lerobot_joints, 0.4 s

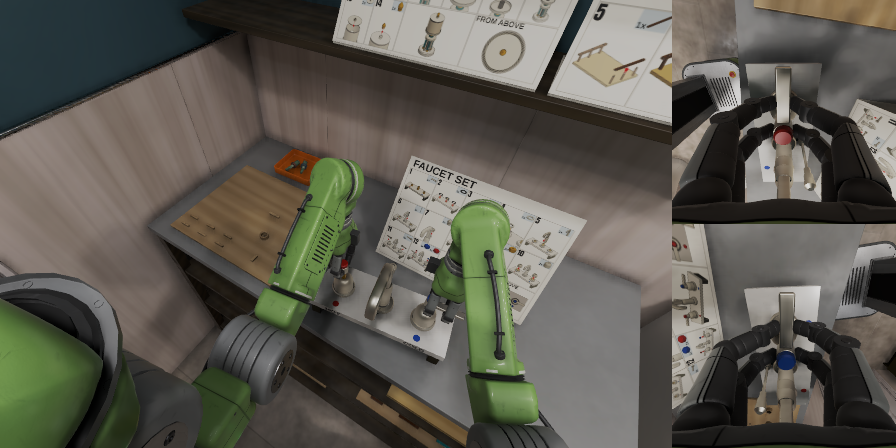R joints -17 -13 77 49 60 -148 -97, 488 -71 968, 0 1 -100, -99 11 0, 9, tips 19 -9 145, 18 16 146, -18 17 146, -18 -14 146. L joints -4 -10 72 52 118 151 -66, 513 168 968, 0 -1 -100, 99 -12 0, 9, tips 19 11 146, 18 -14 146, -18 -16 146, -18 15 146. Torso joints 756. Base. Head 20 49. Camera 108 26 1600, 62 22 -75, 34 -94 0
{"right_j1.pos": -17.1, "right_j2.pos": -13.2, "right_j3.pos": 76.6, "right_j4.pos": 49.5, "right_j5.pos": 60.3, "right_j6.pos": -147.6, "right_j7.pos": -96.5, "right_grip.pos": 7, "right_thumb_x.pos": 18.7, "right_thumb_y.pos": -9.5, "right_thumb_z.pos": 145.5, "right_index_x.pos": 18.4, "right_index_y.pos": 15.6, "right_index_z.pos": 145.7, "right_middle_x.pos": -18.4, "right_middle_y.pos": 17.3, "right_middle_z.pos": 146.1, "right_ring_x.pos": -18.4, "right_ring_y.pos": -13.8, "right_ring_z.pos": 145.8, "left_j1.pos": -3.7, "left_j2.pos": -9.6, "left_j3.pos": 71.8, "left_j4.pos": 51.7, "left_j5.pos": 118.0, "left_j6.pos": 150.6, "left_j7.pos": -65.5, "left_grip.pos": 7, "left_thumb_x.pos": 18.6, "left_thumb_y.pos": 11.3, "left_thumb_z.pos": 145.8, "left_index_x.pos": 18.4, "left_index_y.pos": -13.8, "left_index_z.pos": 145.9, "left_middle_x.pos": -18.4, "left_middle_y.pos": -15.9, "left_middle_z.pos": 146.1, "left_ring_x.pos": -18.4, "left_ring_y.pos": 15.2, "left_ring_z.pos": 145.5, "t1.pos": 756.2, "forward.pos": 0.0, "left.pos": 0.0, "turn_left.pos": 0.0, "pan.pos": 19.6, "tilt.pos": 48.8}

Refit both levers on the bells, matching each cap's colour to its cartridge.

{"right_j1.pos": -16.9, "right_j2.pos": -12.2, "right_j3.pos": 74.2, "right_j4.pos": 50.2, "right_j5.pos": 59.1, "right_j6.pos": -146.1, "right_j7.pos": -98.4, "right_grip.pos": 0, "right_thumb_x.pos": 18.6, "right_thumb_y.pos": 18.1, "right_thumb_z.pos": 127.7, "right_index_x.pos": 18.4, "right_index_y.pos": -25.0, "right_index_z.pos": 119.2, "right_middle_x.pos": -18.4, "right_middle_y.pos": -24.8, "right_middle_z.pos": 119.0, "right_ring_x.pos": -18.4, "right_ring_y.pos": 26.2, "right_ring_z.pos": 119.8, "left_j1.pos": -3.9, "left_j2.pos": -8.9, "left_j3.pos": 69.6, "left_j4.pos": 52.4, "left_j5.pos": 119.3, "left_j6.pos": 149.1, "left_j7.pos": -64.6, "left_grip.pos": 0, "left_thumb_x.pos": 18.5, "left_thumb_y.pos": -16.5, "left_thumb_z.pos": 128.9, "left_index_x.pos": 18.4, "left_index_y.pos": 27.1, "left_index_z.pos": 119.0, "left_middle_x.pos": -18.4, "left_middle_y.pos": 25.0, "left_middle_z.pos": 120.1, "left_ring_x.pos": -18.4, "left_ring_y.pos": -23.6, "left_ring_z.pos": 121.6, "t1.pos": 756.2, "forward.pos": 0.0, "left.pos": 0.1, "turn_left.pos": 0.0, "pan.pos": 19.6, "tilt.pos": 48.8}
